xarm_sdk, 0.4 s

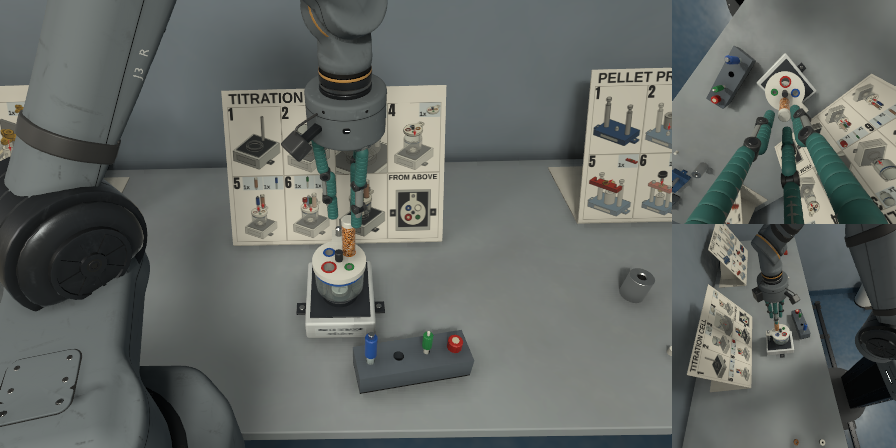R 471 -198 222, 0 -1 -100, 0 100 -1, 30. Base. Camera -68 -196 702, 73 2 -69, 0 -100 -3
arm.set_servo_cartesian([470.7, -198.4, 222.3, -179.7, 0.0, -179.9])
arm.set_gripper_position(197)
base.move(0.0, 0.0, 0.0)

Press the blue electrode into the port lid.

arm.set_servo_cartesian([470.8, -199.2, 231.1, -179.8, -0.2, -179.9])
base.move(0.0, 0.1, 0.0)
